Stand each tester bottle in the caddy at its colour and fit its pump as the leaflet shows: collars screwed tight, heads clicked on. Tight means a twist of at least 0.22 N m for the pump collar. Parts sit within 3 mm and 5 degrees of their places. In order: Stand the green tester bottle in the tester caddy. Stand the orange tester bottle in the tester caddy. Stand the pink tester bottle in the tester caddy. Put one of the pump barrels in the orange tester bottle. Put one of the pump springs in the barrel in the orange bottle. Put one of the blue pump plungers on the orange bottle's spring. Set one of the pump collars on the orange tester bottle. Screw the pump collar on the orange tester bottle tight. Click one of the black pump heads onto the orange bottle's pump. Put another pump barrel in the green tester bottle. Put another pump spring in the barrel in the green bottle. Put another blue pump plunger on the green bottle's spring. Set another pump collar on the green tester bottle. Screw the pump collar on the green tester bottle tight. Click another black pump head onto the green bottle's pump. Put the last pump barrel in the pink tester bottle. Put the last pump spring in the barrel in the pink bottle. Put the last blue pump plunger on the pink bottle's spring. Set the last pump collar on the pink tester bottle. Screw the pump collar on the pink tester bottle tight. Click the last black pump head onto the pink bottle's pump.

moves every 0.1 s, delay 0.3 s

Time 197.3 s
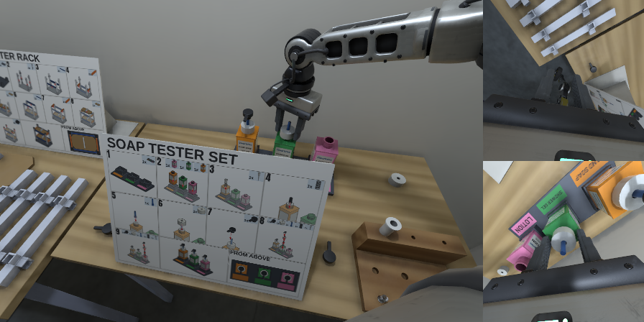C548 R530599362500600500411500546046e581521317 L379573296500600500579500561032e372522225 E483549

R500500500500447500500e500500500
R500500500500447500500
R500500500500447500500
R500500500500447500500
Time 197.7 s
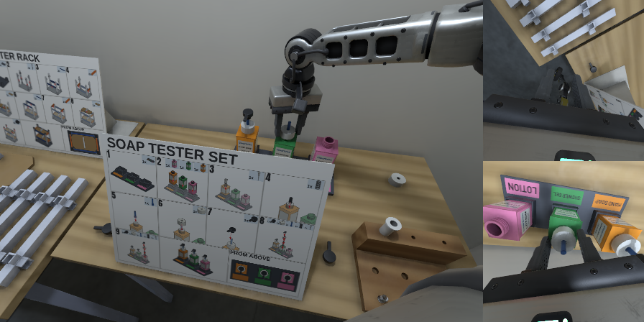C548 R530599362500600500405500468046e581522317 L379573296500600500579500561032e372522225 E483549

R500500500500448501500
R500500500500448500500
R500500500500447500500e500500500
R499500500500447500500
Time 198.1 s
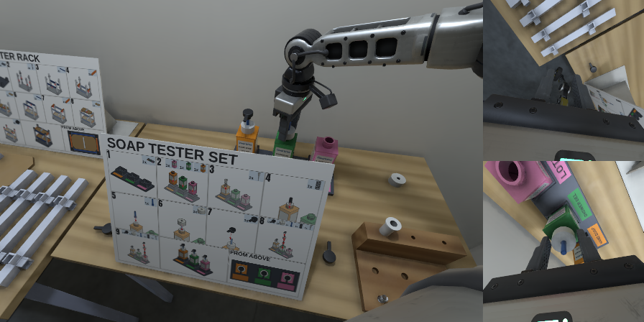C548 R530599362500600500457500410046e582523317 L379573296500600500579500561032e372522225 E483549

R499500500500448500500
R500500500499448500500
R501500500500447500500
R501500500500447500500e500500500
